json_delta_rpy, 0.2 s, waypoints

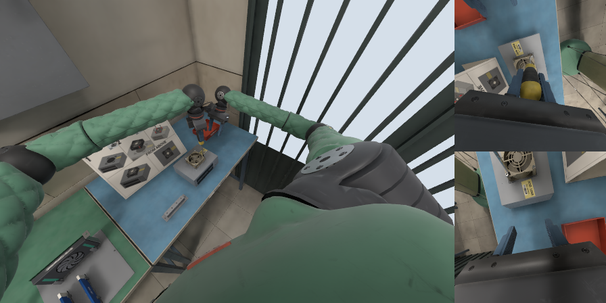R 683 -402 163, -12 41 -91, 96 28 0, 60. L 613 -275 254, 0 1 -100, -98 22 0, 29. Base. Head -38 50. Camera 125 -55 770, 50 -39 -77, -62 -79 0

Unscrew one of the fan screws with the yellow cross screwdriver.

{"right": {"position": {"x": 0.2, "y": 0.1, "z": 0.0}}, "left": {"position": {"x": 1.2, "y": 0.3, "z": -2.6}, "rotation": {"roll": 0.0, "pitch": 0.1, "yaw": -4.5}, "grip": 0.00}}
